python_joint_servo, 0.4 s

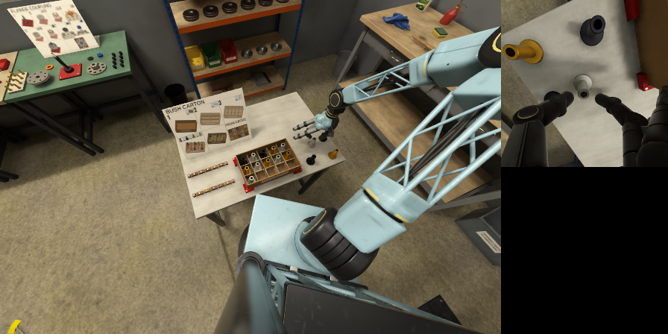R joints 34 46 38 115 -43 35 -68, 641 -27 90, -1 6 -100, -17 98 6, 38, tips 0 -32 176, 30 125 157, 0 29 178, -30 125 157. Torso joints 557. Base. Head 13 65. Camera 0 217 887, 42 9 -90, 22 -98 0
arm.servo_j([0.600, 0.796, 0.662, 2.015, -0.748, 0.604, -1.179])
arm.gripper.move(0.038)
arm.move_thumb(0.000, -0.032, 0.176)
arm.move_index(0.030, 0.125, 0.157)
arm.move_middle(0.000, 0.029, 0.178)
arm.move_ring(-0.030, 0.125, 0.157)
torso.move(0.557)
base.move(0.000, 0.000, 0.000)
head.move(0.221, 1.131)

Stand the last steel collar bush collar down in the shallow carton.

arm.servo_j([0.574, 0.818, 0.633, 2.013, -0.767, 0.576, -1.153])
arm.gripper.move(0.039)
arm.move_middle(0.000, 0.030, 0.178)
